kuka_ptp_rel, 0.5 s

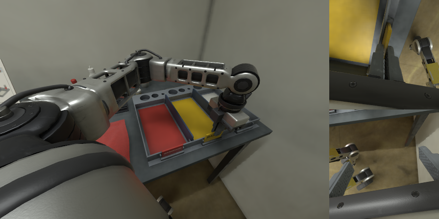R joints 83 67 -56 123 109 -82 -10, 378 -172 1046, 20 51 -84, 93 -36 0, 110. L joints 86 30 -86 104 88 -93 45, 418 83 891, 0 0 -100, -47 -88 0, 4. Torso joints 347. Base. Head 42 42. Camera 102 56 1227, 55 50 -67, 67 -74 0

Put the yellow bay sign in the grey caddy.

L: PTP_REL {A1 -0.20, A2 0.41, A3 -0.01, A4 0.02, A5 -0.18, A6 0.10, A7 -0.40}
L: GRIP(0.3)
